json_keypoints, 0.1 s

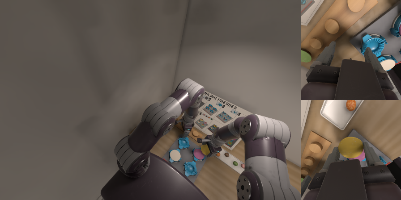R 439 -67 88, 0 -1 -100, -69 -72 0, 69. L 461 120 89, 0 -1 -100, -78 -62 1, 84. Base. Camera 3 50 882, 50 42 -76, 65 -76 0
{"right": {"points": [438.3, -65.6, 208.1, 469.5, -34.5, 87.9, 408.0, -99.1, 88.3]}, "left": {"points": [461.3, 121.0, 208.8, 420.4, 87.6, 89.2, 501.9, 152.1, 88.5]}, "base": [0.0, 0.0, 0.000]}

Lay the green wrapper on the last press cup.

{"right": {"points": [425.3, -22.1, 209.2, 462.2, 0.3, 89.4, 389.0, -44.4, 89.1]}, "left": {"points": [485.5, 179.0, 206.9, 454.1, 137.8, 86.8, 516.8, 220.7, 86.9]}, "base": [-0.1, 0.3, 0.000]}
